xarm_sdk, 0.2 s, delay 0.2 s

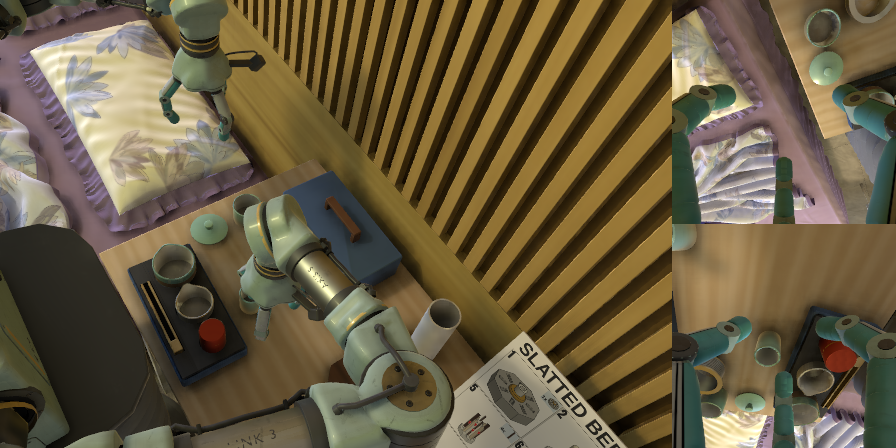R 417 -53 890, 0 1 -100, -96 28 1, 63, tips 0 -40 147, 34 20 146, -34 19 146. L 487 290 995, 0 0 -100, 10 -99 0, 91, tips 0 54 147, 46 -27 147, -46 -27 147. Camera 182 -389 1741, 41 40 -82, 81 -57 13
right.set_servo_cartesian([417.2, -53.0, 890.3, 179.6, 0.3, -106.3])
right.set_gripper_position(377)
right.move_thumb(0.0, -39.8, 146.9)
right.move_index(34.0, 19.7, 146.5)
right.move_middle(-34.3, 19.5, 146.5)
left.set_servo_cartesian([486.9, 289.7, 994.8, -180.0, 0.2, 6.0])
left.set_gripper_position(546)
left.move_thumb(0.0, 53.8, 146.5)
left.move_index(46.4, -26.7, 146.6)
left.move_middle(-46.4, -26.7, 146.6)

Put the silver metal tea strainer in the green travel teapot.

right.set_servo_cartesian([459.1, -70.6, 886.7, 179.6, 0.2, -127.3])
right.set_gripper_position(378)
right.move_index(33.9, 19.5, 146.4)
right.move_middle(-33.5, 19.0, 146.4)
left.set_servo_cartesian([502.3, 227.7, 971.4, -179.9, 0.3, 10.9])
left.move_thumb(0.0, 54.1, 147.0)
left.move_index(46.6, -27.0, 146.6)
left.move_middle(-46.7, -27.0, 146.6)
